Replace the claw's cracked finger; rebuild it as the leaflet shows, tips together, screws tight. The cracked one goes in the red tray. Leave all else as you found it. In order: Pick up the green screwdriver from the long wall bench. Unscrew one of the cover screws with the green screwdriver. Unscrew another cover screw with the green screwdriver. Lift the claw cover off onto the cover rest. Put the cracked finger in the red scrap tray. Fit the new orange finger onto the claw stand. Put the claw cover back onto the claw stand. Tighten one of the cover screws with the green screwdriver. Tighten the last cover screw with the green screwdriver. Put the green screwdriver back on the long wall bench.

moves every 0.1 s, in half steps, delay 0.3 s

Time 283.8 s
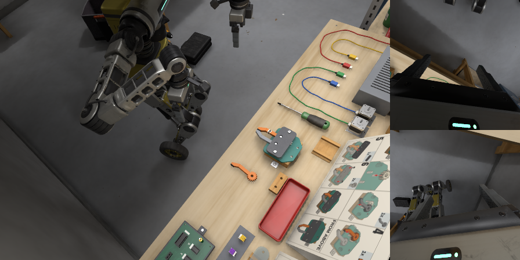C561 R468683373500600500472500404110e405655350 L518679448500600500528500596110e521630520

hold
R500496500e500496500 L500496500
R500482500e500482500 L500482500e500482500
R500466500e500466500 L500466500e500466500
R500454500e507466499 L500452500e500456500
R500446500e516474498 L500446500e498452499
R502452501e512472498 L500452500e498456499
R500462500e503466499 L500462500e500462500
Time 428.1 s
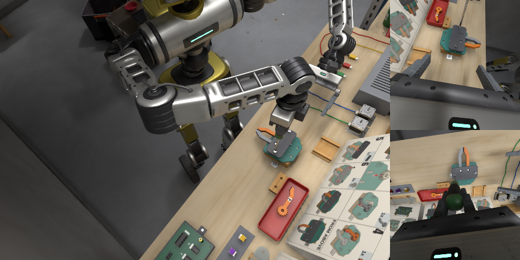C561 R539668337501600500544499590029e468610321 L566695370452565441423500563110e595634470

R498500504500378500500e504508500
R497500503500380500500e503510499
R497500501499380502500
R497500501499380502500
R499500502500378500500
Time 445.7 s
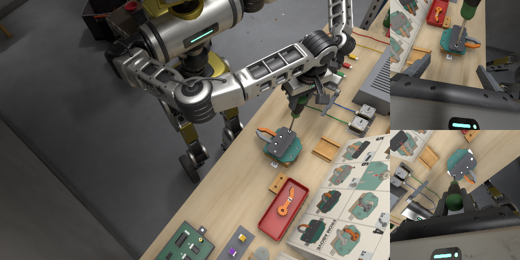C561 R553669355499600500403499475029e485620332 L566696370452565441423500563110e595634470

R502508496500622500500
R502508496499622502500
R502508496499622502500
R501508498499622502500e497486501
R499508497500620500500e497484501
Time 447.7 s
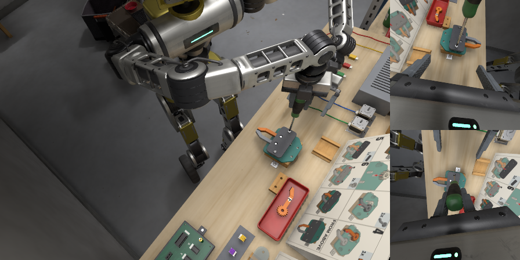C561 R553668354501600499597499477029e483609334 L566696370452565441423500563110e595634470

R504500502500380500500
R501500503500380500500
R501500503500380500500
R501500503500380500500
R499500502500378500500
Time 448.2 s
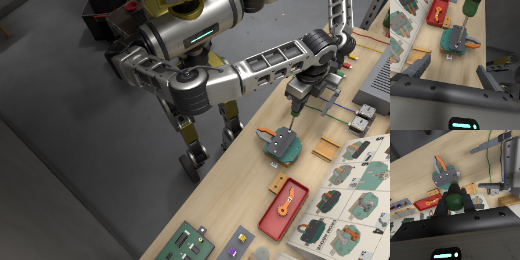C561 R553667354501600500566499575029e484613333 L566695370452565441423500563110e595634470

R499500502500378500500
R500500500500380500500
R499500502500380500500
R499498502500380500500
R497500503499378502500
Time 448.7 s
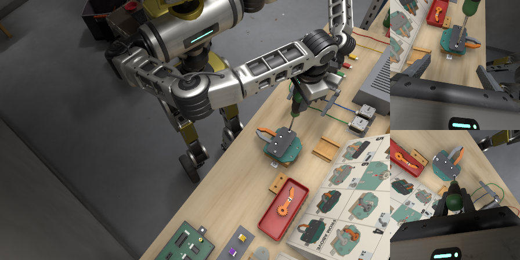C561 R553667355500600501461499592029e484616332 L566696370452565441423500563110e595634470

R497500501499378502500
R499500502500380500500
R497500501500380500500
R497500501500378500500
R498498499500378500500
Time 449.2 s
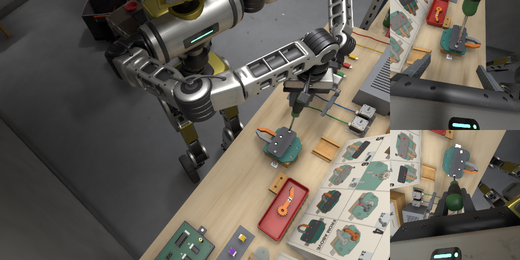C561 R553667355499600500400499505029e485619333 L566696370452565441423500563110e595634470

R499498497499384502500
R499500497499402502500
R498500499502426501500
R498500499500460500500
R501500498500486500500
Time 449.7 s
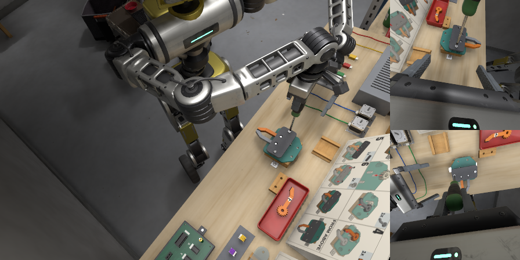C561 R552667355499600499449498414029e485620332 L566696370452565441423500563110e595634470

hold
hold
R500510500500516500500
R500520500500536500500
R500516500500572500500
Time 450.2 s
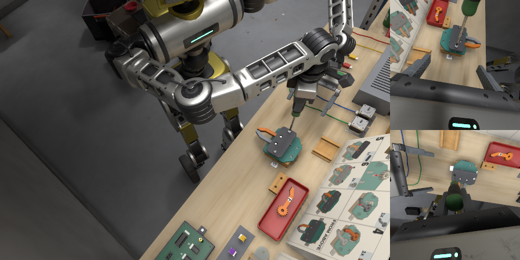C561 R553667355499600499473499404029e485621332 L566696370452565441423500563110e595634470

R502508501500602500500
R502510501500618500500
R503510499500622500500
R503510499498622499500
R503510499500622500500
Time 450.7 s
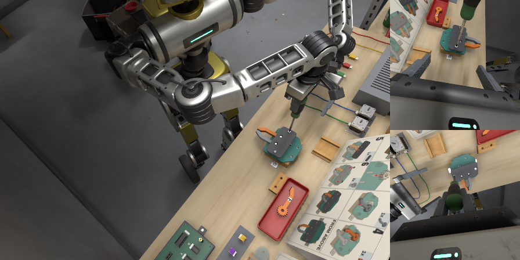C561 R553669355498600500424499436029e485621332 L566695370452565441423500563110e595634470

R503510499500622500500
R503510499500622500500
R501510498499622502500
R502510496499622502500
R502510496500620500500
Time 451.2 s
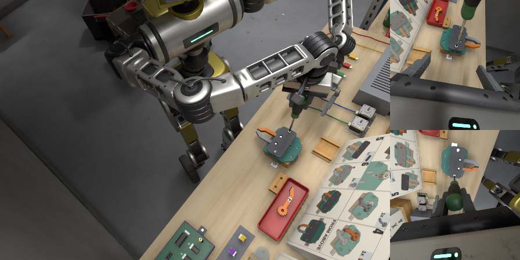C561 R553669355500600501409499541029e485620332 L566696370452565441423500563110e595634470

R499510497500620500500
R499510497499622502500
R499508497499622502500
R499510497499622502500
R498510499500622500500
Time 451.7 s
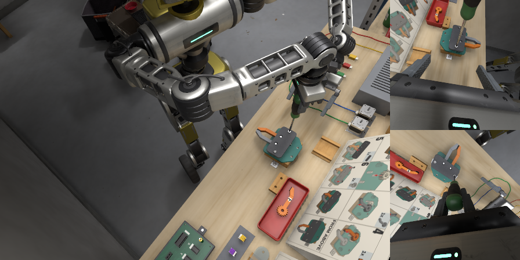C561 R553669355501600501497499600029e484618332 L566695370452565441423500563110e595634470

R496510498500622500500
R496510498500622500500
R498510499502622501500
R498510499502618501500
R497510501500602500500
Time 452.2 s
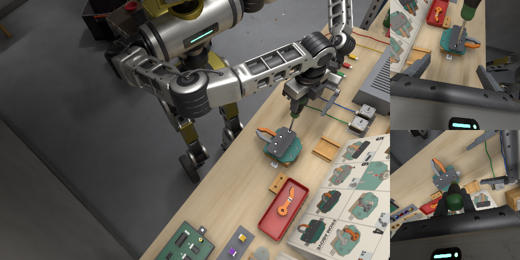C561 R553669354502600499589499546029e484615332 L566695370452565441423500563110e595634470

R499508502499578502500
R500498500499528502500
R500488500500476500500
R500486500500426500500
R502492501502396501500
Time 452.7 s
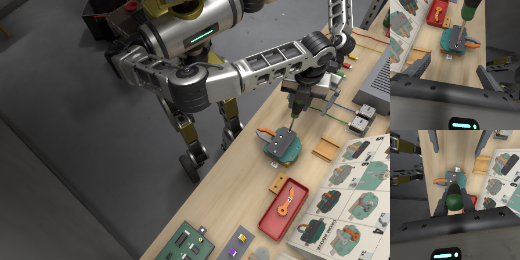C561 R553669354500600498592499461029e484611333 L566695370452565441423500563110e595634470

R504500502502382501500
R504502500500380500500
R504500502500380500500
R502500501500380500500
R501502503500380500500
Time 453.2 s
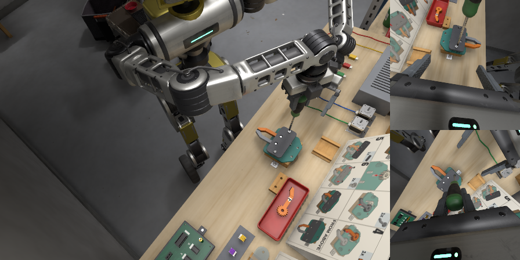C561 R553668354501600500592499540029e484613333 L566696370452565441423500563110e595634470

R501500503501380498500
R501500503500378500500
R499498502500378500500
R499498502500380500500
R499500502500380500500
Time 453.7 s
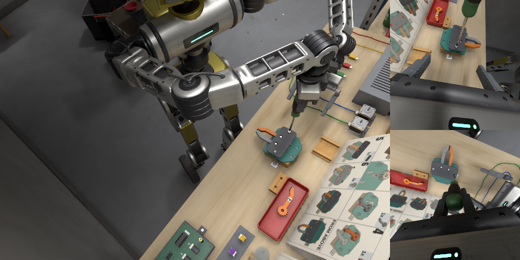C561 R554668355501600501505499600029e484617332 L566695370452565441423500563110e595634470

R499502502500380500500
R499500502500378500500
R497500503499378502500
R496500500499380502500
R497500501502380501500
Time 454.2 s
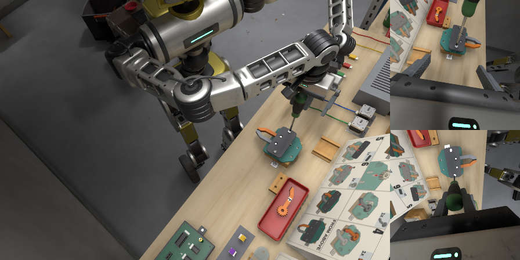C561 R554668355500600501412499548029e485619332 L566696370452565441423500563110e595634470

R498500499502380501500
R498500499500378500500
R498498499500382500500
R497498497500402500500
R499500497500428500500
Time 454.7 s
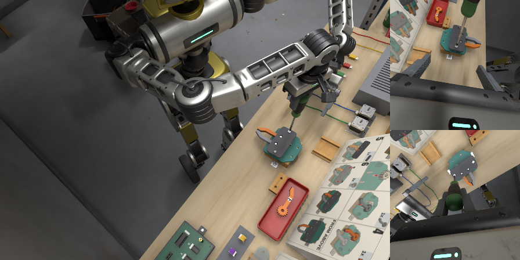C561 R553668355498600500419499442029e486621332 L566696370452565441423500563110e595634470

R500500500500460500500
R500500500500486500500
hold
R500498500500500500500
R500500500500502500500
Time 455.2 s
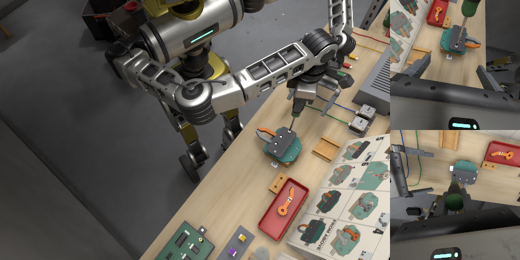C561 R553668355499600499473499404029e485622332 L566696370452565441423500563110e595634470

R499510502500514500500
R501520503500534500500
R502514501500570500500
R502508501500604500500
R502508501500618500500
R502508501500620500500
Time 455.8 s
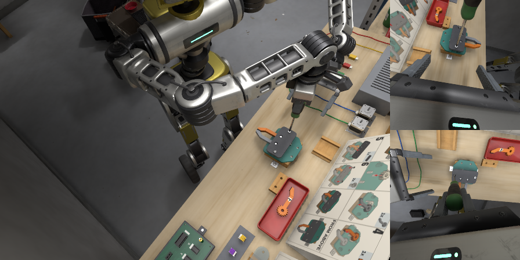C561 R552669355499600499462499408029e485622332 L566695370452565441423500563110e595634470

R502508501500622500500
R503508499500622500500
R503508499500622500500
R501508498500622500500
R502508496500622500500
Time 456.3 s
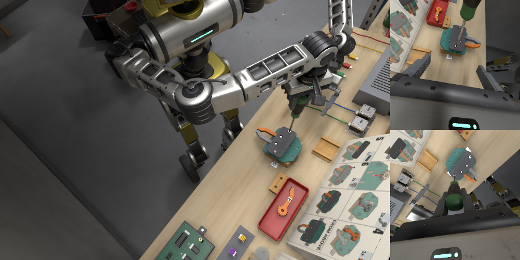C561 R553669355499600501401499486029e486621332 L566696370452565441423500563110e595634470

R502508496499622502500
R502508496499622502500
R499508497499622502500
R499508497500622500500
R499508497500622500500
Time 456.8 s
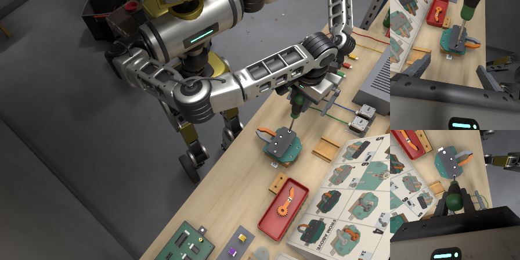C561 R554669355500600501444499583029e485620332 L566696370452565441423500563110e595634470

R499508497499622502500
R499508497500622500500
R496508498500620500500
R496508498500620500500
R498508499502622501500
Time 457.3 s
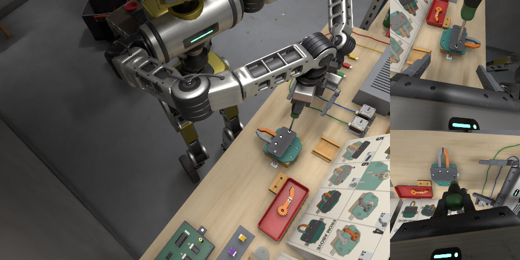C561 R554669354501600500551499586029e484617332 L566695370452565441423500563110e595634470

R498508499502620501500
R499508502500604500500
R499506502500578500500
R502496501500526500500
R502488501500474500500
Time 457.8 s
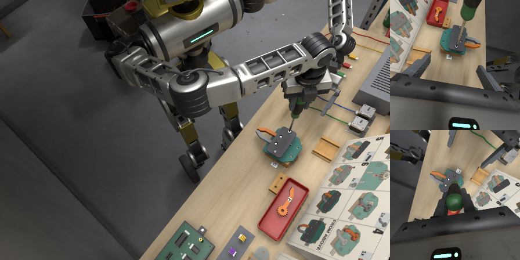C561 R553669354501600499600499493029e484614332 L566695370452565441423500563110e595634470

R502486501500428500500
R500492500500396500500
R503500499500382500500
R503500499500380500500
R501500503500380500500
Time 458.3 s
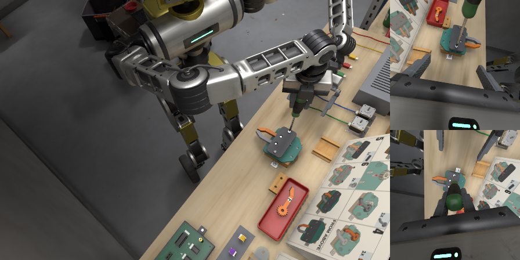C561 R553668354501600499599499486029e484613333 L566696370452565441423500563110e595634470

R501500503500380500500
R501500503500380500500
R501500503500380500500
R499500502500380500500
R499500502500378500500
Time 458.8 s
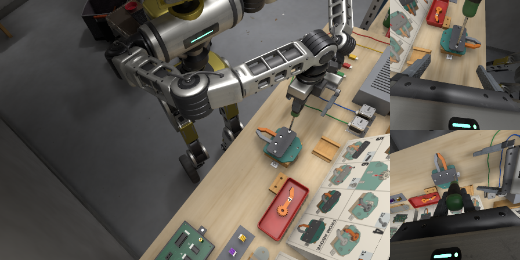C561 R553668354501600500557499582029e484616332 L566695370452565441423500563110e595634470

R498500504500378500500
R498500504499380502500
R497500501499380502500
R498500499500380500500
R497500501502378501500
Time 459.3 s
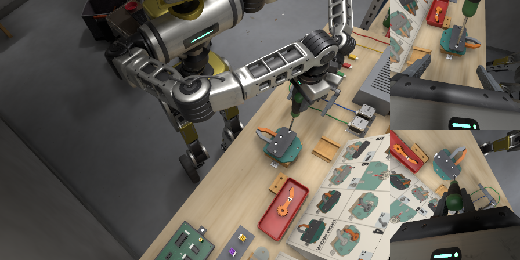C561 R553668355500600501451499587029e485619332 L566696370452565441423500563110e595634470

R497500501502378501500
R498500499500380500500
R498500499500380500500
R498500499500378500500
R499500497500382500500
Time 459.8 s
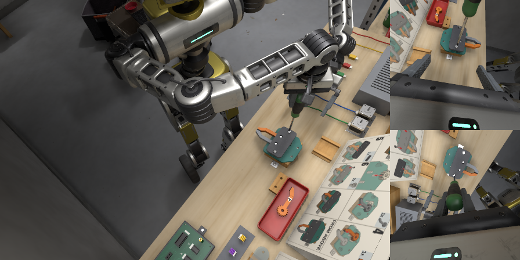C561 R553668355499600501400499494029e485621332 L566696370452565441423500563110e595634470

R499498497500402500500
R498498499500428500500
R500500500500460500500
R500500500500486500500
hold
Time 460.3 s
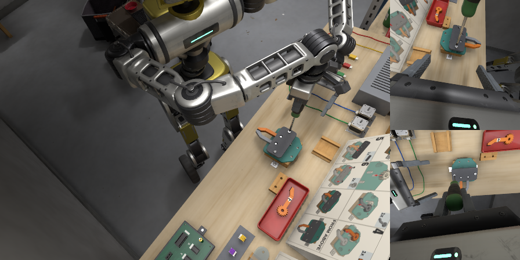C561 R552668355499600500456499410029e485622332 L566696370452565441423500563110e595634470

R500500500500500500500
hold
R500502500500502500500
R500510500500516500500
R500518500500534500500
R500514500500564500500
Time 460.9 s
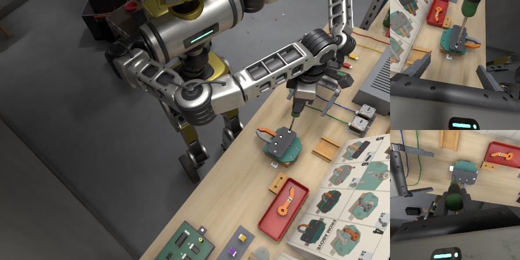C561 R552668355499600499473499404029e485622332 L566696370452565441423500563110e595634470

R500508500500592500500
R502508501500604500500
R502508501499606502500
R502508501499608502500
R503508499500608500500
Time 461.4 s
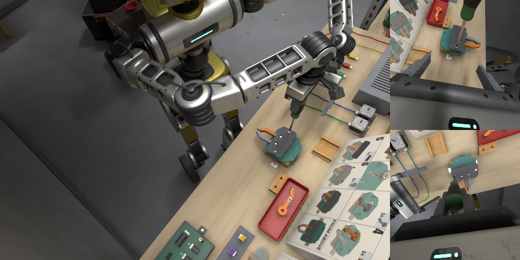C561 R552669355499600500427499432029e485622332 L566695370452565441423500563110e595634470

R503508499500608500500
R503508499500608500500
R503508499500608500500
R503508499500608500500
R501508498500608500500
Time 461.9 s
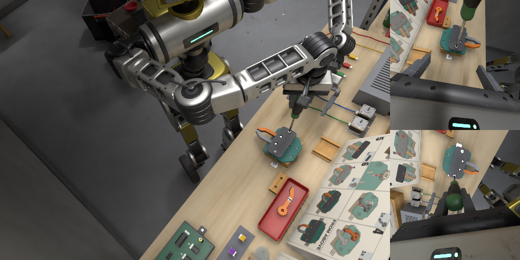C561 R553669355500600501403499524029e485621332 L566696370452565441423500563110e595634470

R501508498500606500500
R499508497500606500500
R499508497500608500500
R499508497500606500500
R500508500501600503500
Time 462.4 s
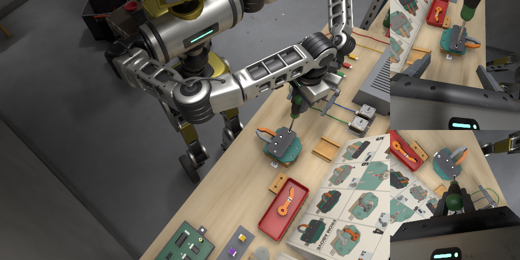C561 R553670355501600501466499594029e485620332 L566695370452565441423500563110e595634470

R500508500501592503500
R500508500500584500500
R498508499500574500500
R498510499502562501500
R500510500502538501500
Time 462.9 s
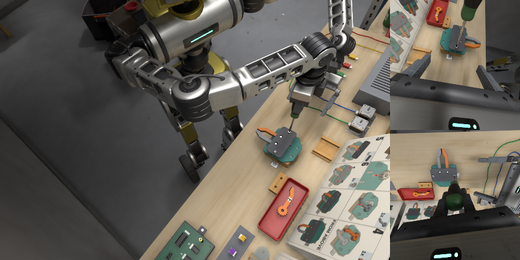C561 R554670355501600500553500585029e484618332 L566696370452565441423500563110e595634470

hold
hold
R500508500502486501500
R499508502502470501500
R499498502502474501500
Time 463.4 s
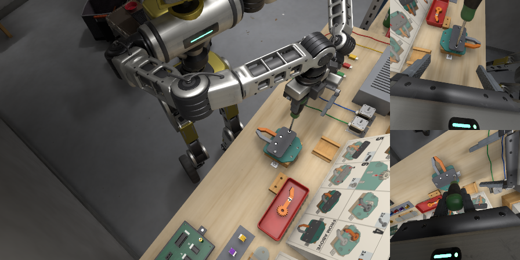C561 R553670354502600499578499563029e484617332 L566695370452565441423500563110e595634470

R499490502 L500498500497500501460
R499486502502494501500 L498486499491500507460
R499488502500492500500 L496472500483500515460
R500490500500488500500 L496454498471500523484
R501488498500486500500 L495438496461500532500
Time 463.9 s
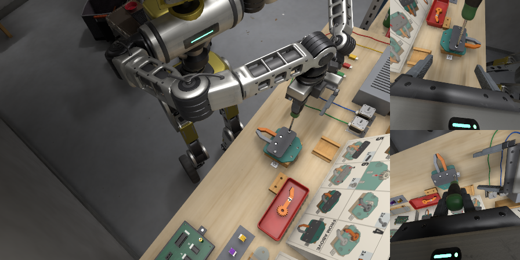C561 R553668355501600500567499574029e484617332 L566695370451563440423500563086e595634470

R501486498500484500500 L489432489455500538500
R500484500500482500500 L482432480451500541500
R502488501500484500500 L477444471455500536500
R500492500500488500500 L476464464466498525500
R500494500 L480484470481498516500
